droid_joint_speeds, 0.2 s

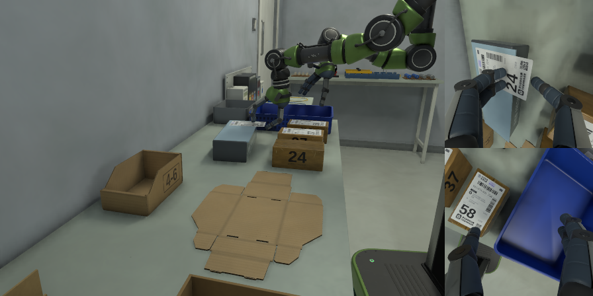R joints 6 -9 116 37 -106 62, 454 -189 151, 38 1 -93, 41 -90 16, 126, tips 0 -75 145, 12 74 146, -12 74 146. L joints -25 34 49 3 -92 21, 653 -29 79, 50 -4 -86, -86 7 -50, 41, tips 0 29 145, 12 -29 147, -12 -28 147. Torso joints 757. Base. Camera 639 1218 374, 12 -94 -30, -99 -13 -1

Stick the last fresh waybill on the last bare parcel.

[0.00, 0.00, 0.00, 0.00, 0.00, 0.00, 0.00, 0.000, 0.000, 0.000, 0.000, 0.000, 0.000, 0.000, 0.000, 0.000, 0.02, 0.17, -0.26, 0.00, 0.09, -0.03, 0.75, 0.000, -0.015, 0.000, 0.000, 0.014, 0.000, 0.000, 0.014, 0.000, 0.000, 0.000, 0.000, 0.00]
